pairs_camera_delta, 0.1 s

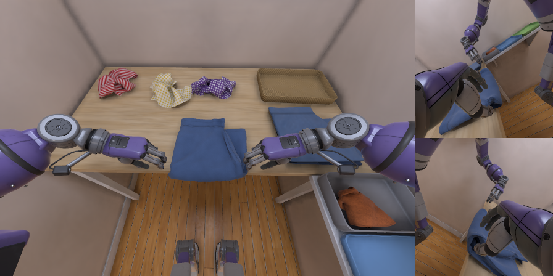R 150 84 449, -35 54 76, -93 -18 -30, 41, tips 15 19 124, 24 74 125, 6 75 125, -10 40 66. L -166 82 450, 36 53 77, -93 20 30, 41, tips 15 -19 124, 24 -74 125, 6 -75 125, -10 -40 66. Base. Head 0 57. Camera 1315, 0 -54 -84

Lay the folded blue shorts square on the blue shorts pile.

R: position x=+3 y=-3 z=-11 rotation rx=+2.0 ry=+1.0 rz=+0.6 grip=+1 thumb thumb_x=+0 thumb_y=+0 thumb_z=+0 index index_x=+0 index_y=+0 index_z=+0 middle middle_x=+0 middle_y=+1 middle_z=+0 ring ring_x=+0 ring_y=+0 ring_z=+0 | L: position x=-2 y=-3 z=-11 rotation rx=+1.5 ry=-1.4 rz=-0.3 grip=+1 thumb thumb_x=+0 thumb_y=+0 thumb_z=+0 index index_x=+0 index_y=+0 index_z=+0 middle middle_x=+0 middle_y=+0 middle_z=+0 ring ring_x=+0 ring_y=+1 ring_z=+0
